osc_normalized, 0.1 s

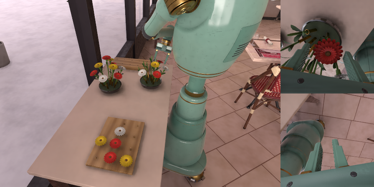R 274 -298 1004, 0 0 -100, 14 -99 0, 22. L 329 -2 953, -8 42 -90, -78 -59 -21, 69. Base. Camera -444 802 1551, 60 -48 -63, -63 -78 0

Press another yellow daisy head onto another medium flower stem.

[0.000, 0.000, 0.000, 0.000, 0.000, 0.000, 0.61, 0.005, -0.022, 0.114, 0.000, 0.001, 0.014, -0.26, 0.000, 0.000, 0.000]
